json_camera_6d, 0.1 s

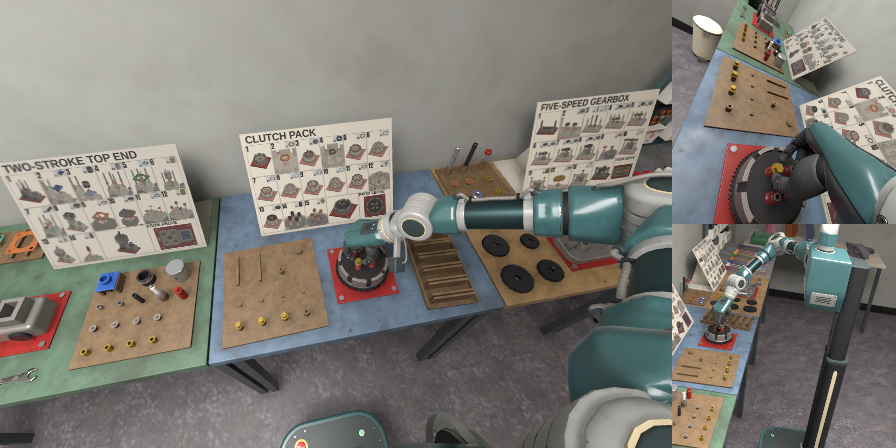R 57 87 713, 1 59 80, -95 -25 20, 9, tips 15 30 124, 15 64 126, 6 44 72, -10 40 66, -21 39 60. Base. Head -11 53. Camera 1528, 0 -60 -80
{"arm": {"position": [0.057, 0.087, 0.713], "rotation": [-0.318, 0.765, -0.559, -0.948, -0.248, 0.199], "gripper": 0.009, "thumb": [0.015, 0.030, 0.124], "index": [0.015, 0.064, 0.126], "middle": [0.006, 0.044, 0.072], "ring": [-0.010, 0.040, 0.066], "little": [-0.021, 0.039, 0.060]}, "base": [0.000, 0.000, 0.000], "head": [-0.192, 0.924]}

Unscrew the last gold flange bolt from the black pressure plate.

{"arm": {"position": [0.055, 0.087, 0.712], "rotation": [-0.500, 0.697, -0.514, -0.866, -0.399, 0.302], "gripper": 0.009, "thumb": [0.016, 0.030, 0.124], "index": [0.015, 0.064, 0.126], "middle": [0.006, 0.044, 0.074], "ring": [-0.010, 0.040, 0.066], "little": [-0.021, 0.039, 0.060]}, "base": [0.000, 0.000, 0.000], "head": [-0.193, 0.924]}
